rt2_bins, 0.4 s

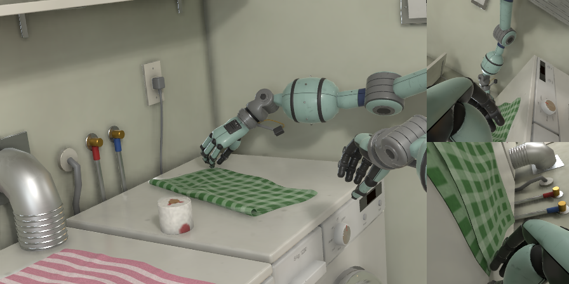R 599 -752 18, 33 -50 -80, 88 48 6, 14, tips 15 32 125, 21 62 126, 4 61 125, -13 62 122. L 464 -81 125, 29 -50 -81, 32 85 -41, 25, tips 15 -27 124, 21 -67 125, 4 -66 125, -13 -67 122. Camera 893 966 501, -16 -96 -24, -98 19 -10

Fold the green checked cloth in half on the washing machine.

0 122 120 135 130 142 124 217 128 128 128 128 128 128 128 128 128 128 128 128 128 128 128 128 128 128 189 128 128 128 128 128 128 128 128 128 128 128 128
